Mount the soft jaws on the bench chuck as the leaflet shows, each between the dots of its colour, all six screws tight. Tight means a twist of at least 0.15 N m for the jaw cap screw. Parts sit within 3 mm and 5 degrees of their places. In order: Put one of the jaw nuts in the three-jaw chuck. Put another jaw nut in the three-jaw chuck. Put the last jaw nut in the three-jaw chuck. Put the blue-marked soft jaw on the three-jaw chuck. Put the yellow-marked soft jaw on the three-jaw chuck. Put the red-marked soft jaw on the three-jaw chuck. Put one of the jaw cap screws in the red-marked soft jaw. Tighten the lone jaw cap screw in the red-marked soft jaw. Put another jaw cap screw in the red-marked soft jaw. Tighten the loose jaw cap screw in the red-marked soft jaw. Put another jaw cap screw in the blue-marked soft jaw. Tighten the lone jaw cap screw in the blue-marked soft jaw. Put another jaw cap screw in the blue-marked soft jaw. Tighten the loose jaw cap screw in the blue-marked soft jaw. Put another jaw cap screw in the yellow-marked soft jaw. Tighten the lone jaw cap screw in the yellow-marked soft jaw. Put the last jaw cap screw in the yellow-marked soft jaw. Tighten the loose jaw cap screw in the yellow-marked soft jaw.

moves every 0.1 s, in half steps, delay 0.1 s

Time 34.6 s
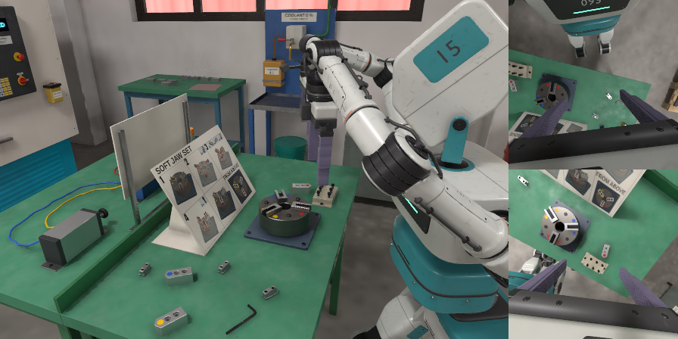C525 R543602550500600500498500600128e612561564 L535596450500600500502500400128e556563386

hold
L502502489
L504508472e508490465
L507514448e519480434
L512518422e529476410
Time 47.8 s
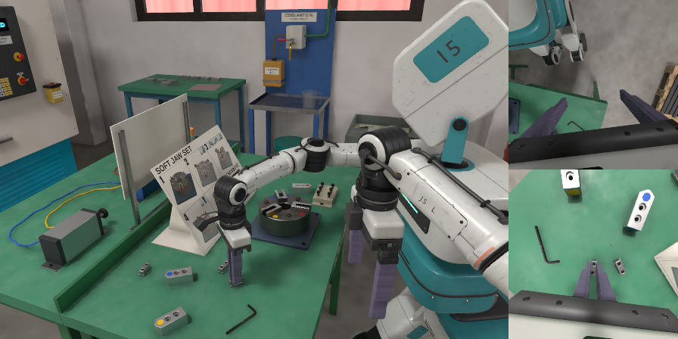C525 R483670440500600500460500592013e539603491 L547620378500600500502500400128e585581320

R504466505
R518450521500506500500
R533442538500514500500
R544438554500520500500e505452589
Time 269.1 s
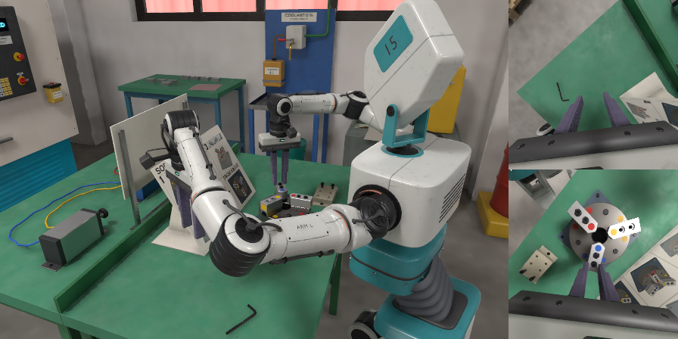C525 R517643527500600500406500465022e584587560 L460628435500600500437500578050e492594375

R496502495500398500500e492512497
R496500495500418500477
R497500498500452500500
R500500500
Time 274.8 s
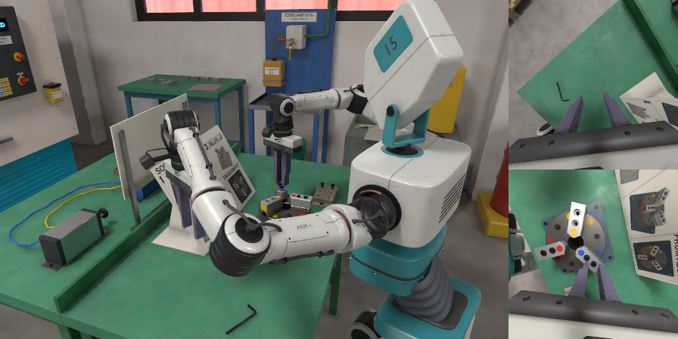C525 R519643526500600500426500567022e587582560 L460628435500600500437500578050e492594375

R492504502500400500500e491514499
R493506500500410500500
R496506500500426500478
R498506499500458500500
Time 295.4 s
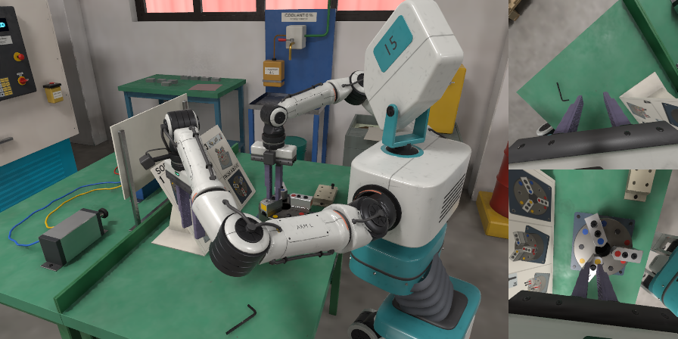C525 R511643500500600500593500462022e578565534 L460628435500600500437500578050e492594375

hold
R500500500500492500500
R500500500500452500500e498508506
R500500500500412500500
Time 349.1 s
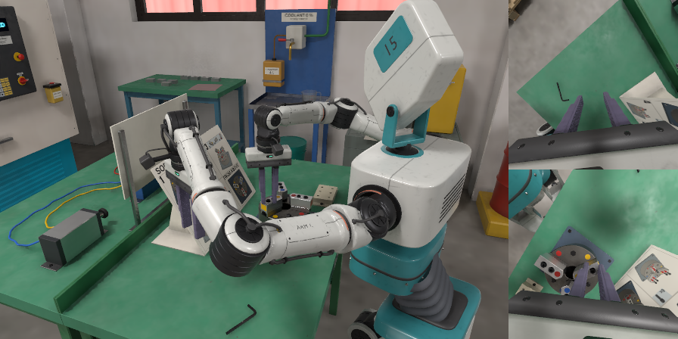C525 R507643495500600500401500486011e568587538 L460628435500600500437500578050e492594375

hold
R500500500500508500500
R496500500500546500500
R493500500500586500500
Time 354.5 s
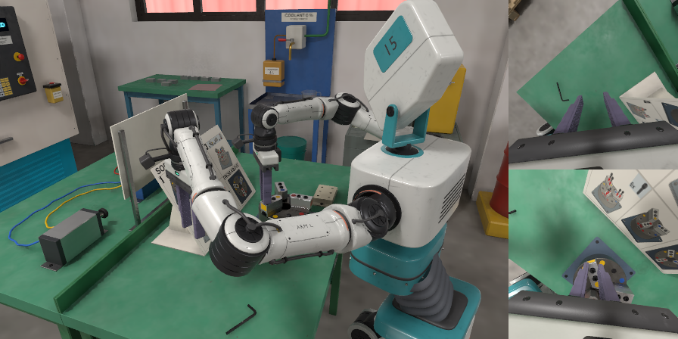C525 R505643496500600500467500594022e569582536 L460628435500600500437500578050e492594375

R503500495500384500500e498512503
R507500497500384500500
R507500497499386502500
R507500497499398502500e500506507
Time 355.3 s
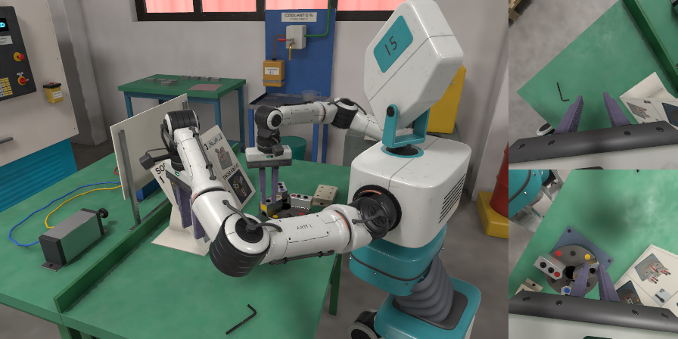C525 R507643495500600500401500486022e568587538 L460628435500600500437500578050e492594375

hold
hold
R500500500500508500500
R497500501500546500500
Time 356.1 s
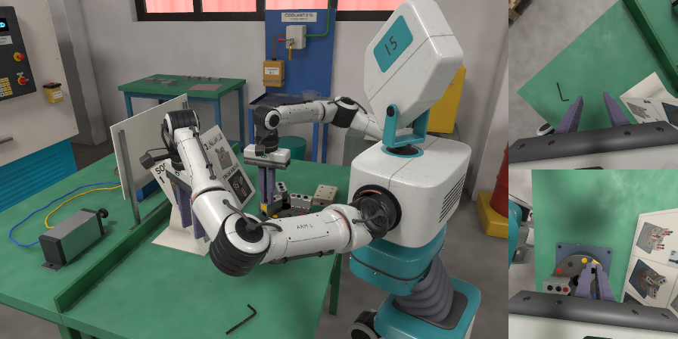C525 R506643495500600500412500548011e568586537 L460628435500600500437500578050e492594375

R494500506500610500500e503486495
R496500507500608500500e506482494
R497500508500608500500e507484497
R499500509500610500500e506486499
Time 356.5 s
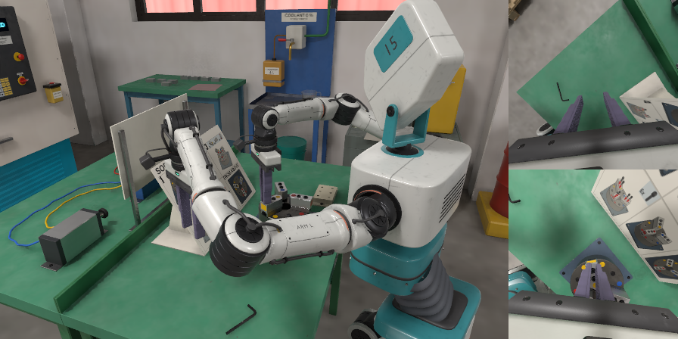C525 R505643497500600500486500599011e569582536 L460628435500600500437500578050e492594375

R500500507500602500515e506486499
R501500506500562500511
R501500503500522500500
R500500500
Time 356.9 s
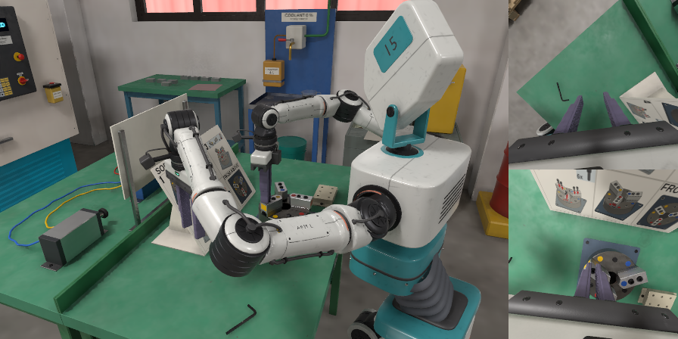C525 R505643498500600500534500594011e570580536 L460628435500600500437500578050e492594375

hold
hold
R500500500500490500500
R499500497500450500500
R500502493500408500500
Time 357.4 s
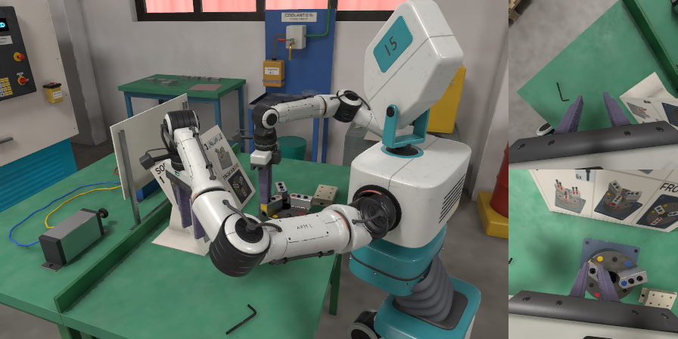C525 R505643498500600500527500596022e570581536 L460628435500600500437500578050e492594375

R501502491500388500500e493512500
R503502492500384500500e496508500
R503504492500384500500e496512502
R504504493500384500500e497516505
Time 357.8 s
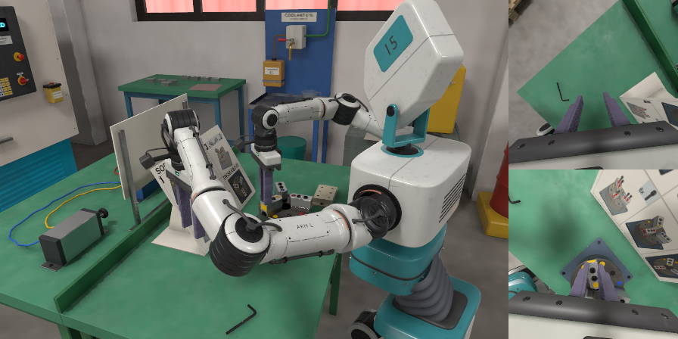C525 R505643496500600500457500590022e569583536 L460628435500600500437500578050e492593375

R504504493500384500500e498514506
R505504496500386500500e499516509
R507506497500398500500
R507506500500418500479
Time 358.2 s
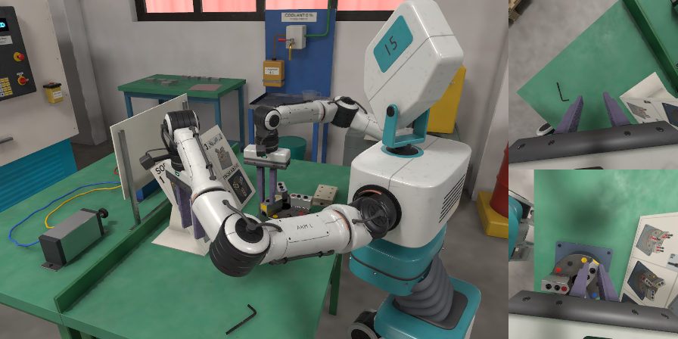C525 R506643495500600500401500516021e568587537 L460628435500600500437500578050e492593375

R505506503500452500500
hold
hold
hold
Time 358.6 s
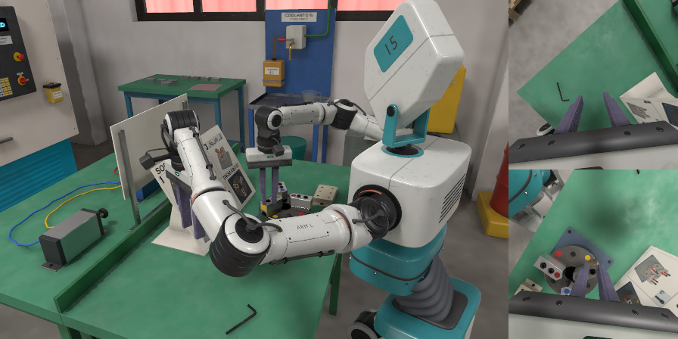C525 R508643495500600500401500486011e568588538 L460628435500600500437500578050e492594375

hold
R498506503500508500500
R495506504500548500500e500492496
R492506505500590500500
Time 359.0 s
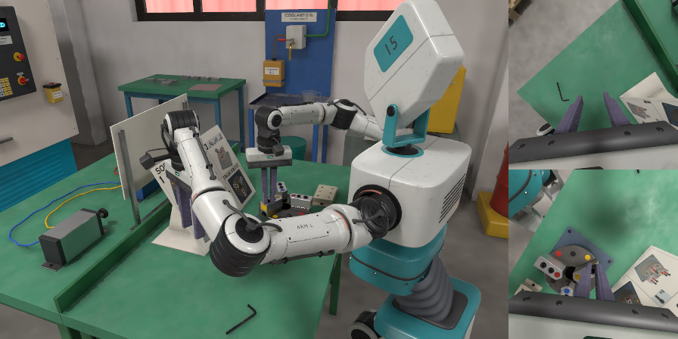C525 R507643495500600500400500492010e568587538 L460628435500600500437500578050e492594375

R492506505500608500500
R493506507501612498500e502488494
R495506508501612498500e504482493
R496506510501612498500
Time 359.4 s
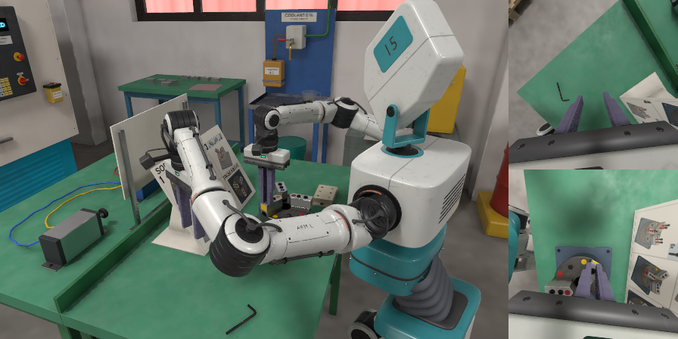C525 R506643495500600500423500564010e568584536 L460628435500600500437500578050e492593375

R499506509501612498500
R499506509501612498500e506488499
R502506508500612500500e507484500
R504506509500604500500
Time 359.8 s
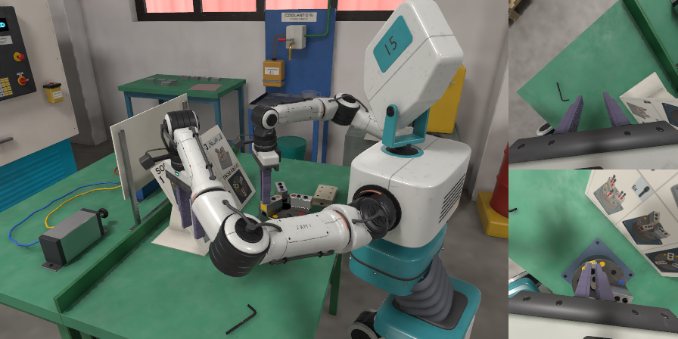C525 R505643497500600500485500599010e569582536 L460628435500600500437500578050e492594375

R504508505499566497500
R506508502499528497500
hold
R506508499
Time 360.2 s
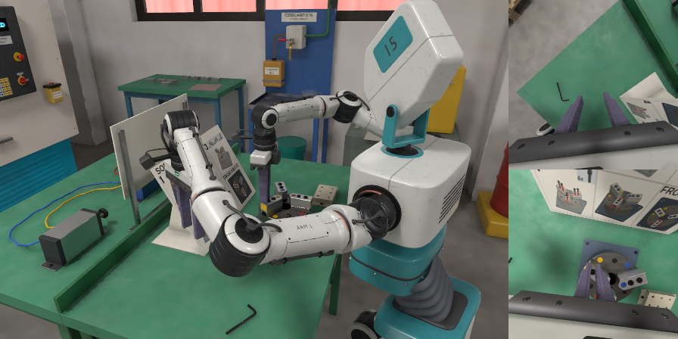C525 R504643498499600500533500594011e570581536 L460628435500600500437500578050e492594375

R500500500500500500500
hold
hold
hold
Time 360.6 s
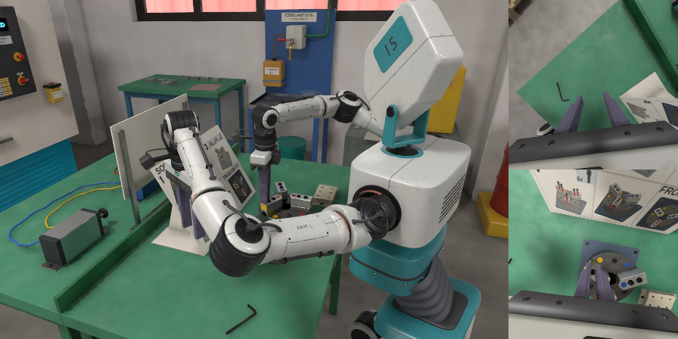C525 R504643498499600500533500595011e570581536 L460628435500600500437500578050e492594375

R500500500500500500500
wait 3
R500500500500500500514
R500500500500500500513
hold
hold
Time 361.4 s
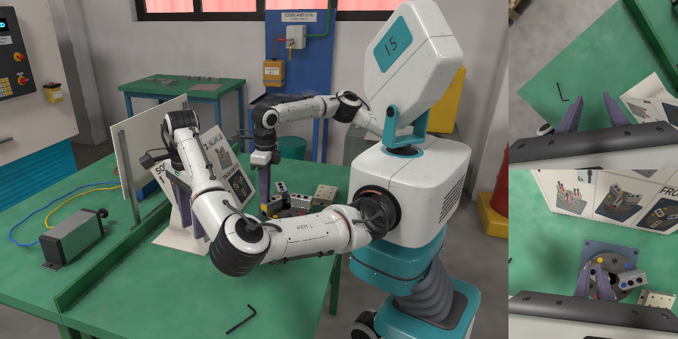C525 R504643498499600500532500595023e570581536 L460628435500600500437500578050e492594375

hold
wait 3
R502504497499468497500
R504506493499432497503
R504506493501416498500
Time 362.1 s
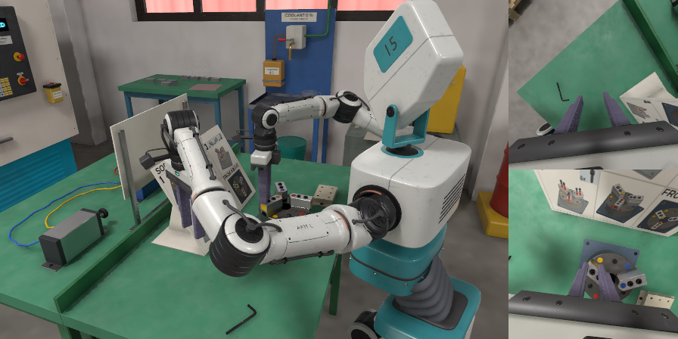C525 R504643498499600500523500597024e569581536 L460628435500600500437500578050e492594375

R502506494500414500500e496510502
R502506494500414500500
R503506495500416500497
R503506495500424500500
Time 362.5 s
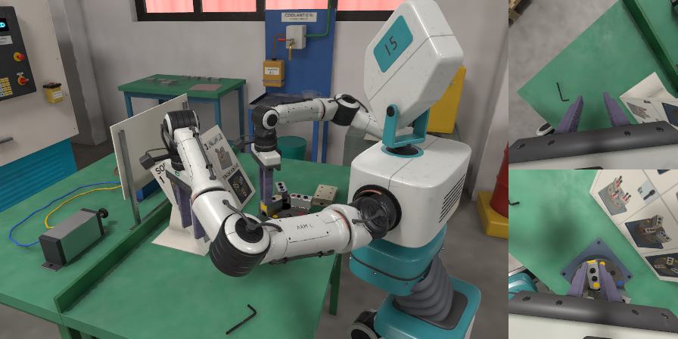C525 R505643496500600500461500592027e568584536 L460628435500600500437500578050e492594375

R504506498500438500473e499506502
R501506498500464500500
hold
hold
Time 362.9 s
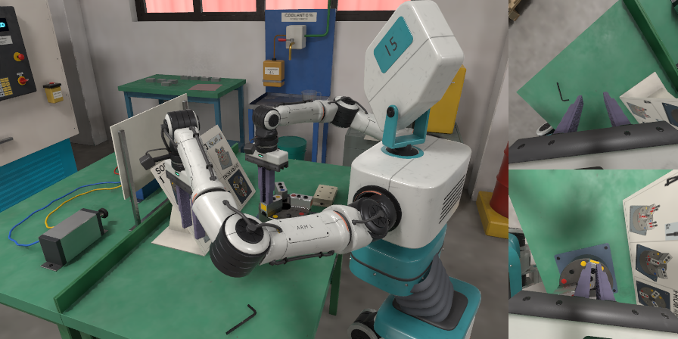C525 R506643495500600500424500565011e568585536 L460628435500600500437500578050e492594375

hold
hold
R498506503500534500500
R497506505500568500500
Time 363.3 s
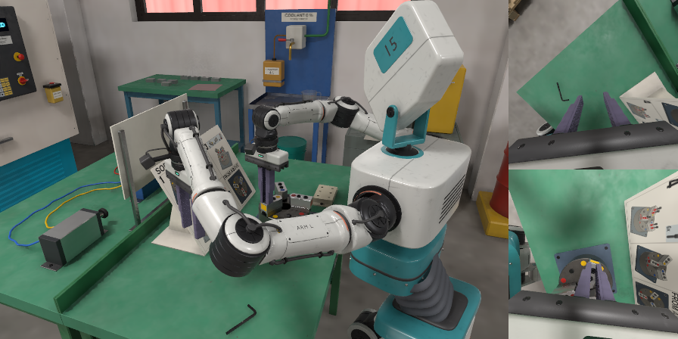C525 R506643495500600500426500567011e568585536 L460628435500600500437500578050e492594375

R497506505500582500500e503490499
R497506505500576500500
R498506503500550500500
hold
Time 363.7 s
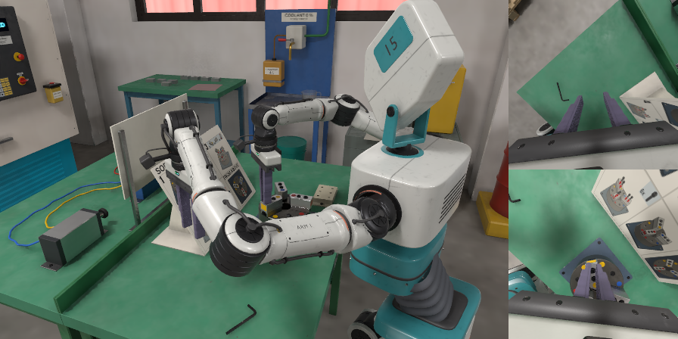C525 R505643496500600500470500595012e569584536 L460628435500600500437500578050e492594375

hold
hold
R500500500500500500500
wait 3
R500500500500500500514
R500500500500500500512
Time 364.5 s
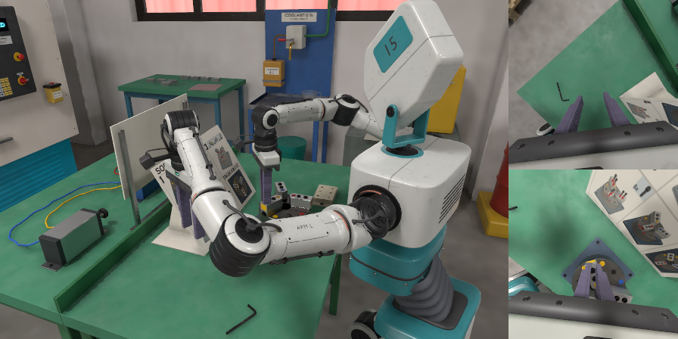C525 R505643496500600500474500596012e569583536 L460628435500600500437500578050e492594375

hold
hold
hold
hold
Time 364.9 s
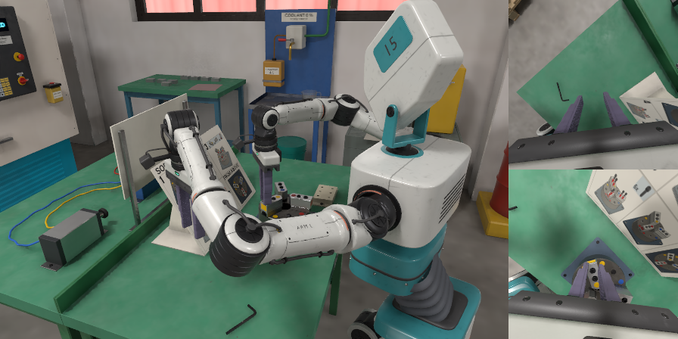C525 R505643496500600500474500596024e569583536 L460628435500600500437500578050e492594375

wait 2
R501488503
R507474507500502500540
R528464523500502500540
R551460539500500500540
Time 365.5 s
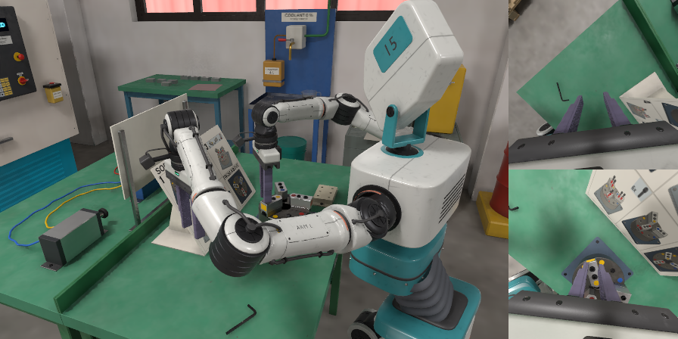C525 R506641497500600500474500597024e569582536 L460628435500600500437500578050e492594375

R567462552500500500540
R575466557501500498540e563476569
R580470560499500497540e569478567
R582474562499500497540e572486565
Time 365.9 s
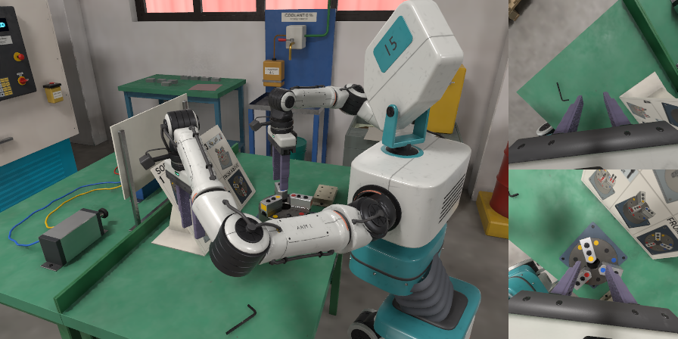C525 R519633507499600500474499597064e580577550 L460628435500600500437500578050e492594375

R582474562498500499540
R581474563499500497540
R581474563501500498540
R581476563501500498525
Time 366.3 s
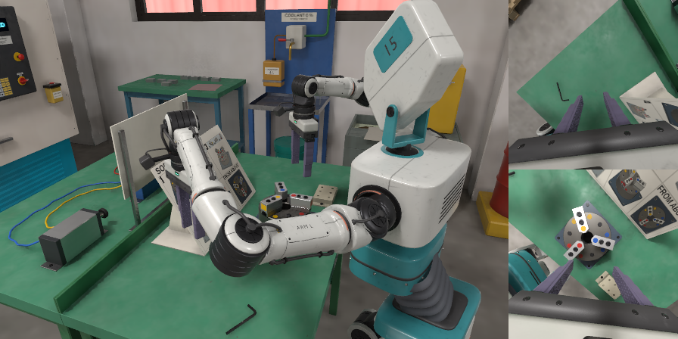C525 R536627521499600500474500597103e597576564 L460628435500600500437500578050e492594375

R582476562e583498537
R582476562e594484524
R579474562e595486518
R579474562e595488511
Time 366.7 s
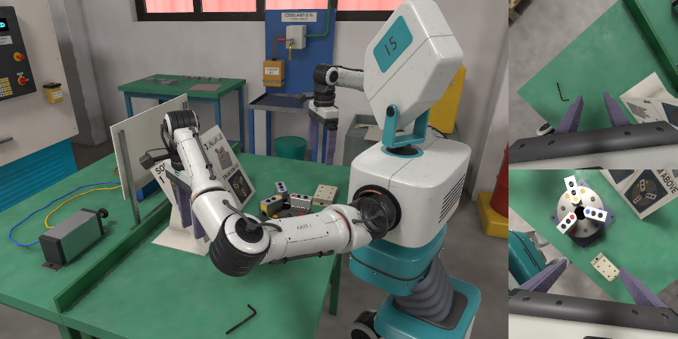C525 R554621535499600500474500597128e616575573 L460628435500600500437500578050e492594375

R573478556e583496508
R563480547e565506506
R544486535e547502501
R527492522e532492494
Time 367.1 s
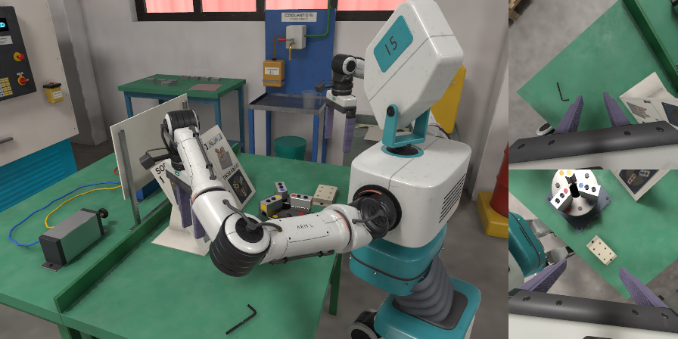C525 R569616547499600500474500597128e635575575 L460628435500600500437500578050e492594375

R513496509e516492494
hold
hold
hold
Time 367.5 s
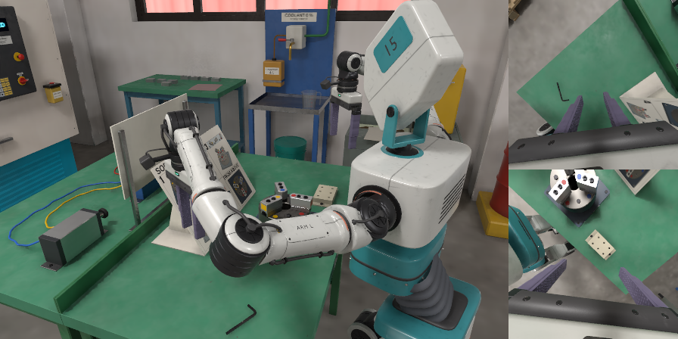C525 R573615550500600500474500597128e640574575 L460628435500600500437500578050e492594375

hold
hold
hold
hold
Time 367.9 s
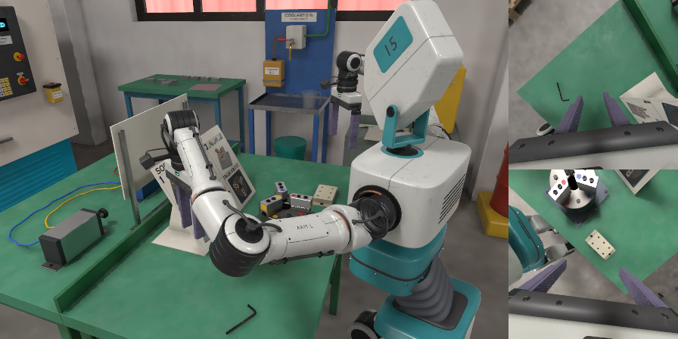C525 R573615550500600500474500597128e639574575 L460628435500600500437500578050e492594375

hold
hold
hold
hold
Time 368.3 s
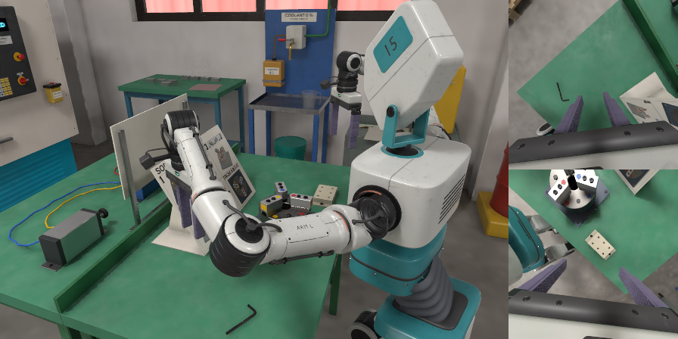C525 R573615550500600500474500597128e639574575 L460628435500600500437500578050e492594375

done
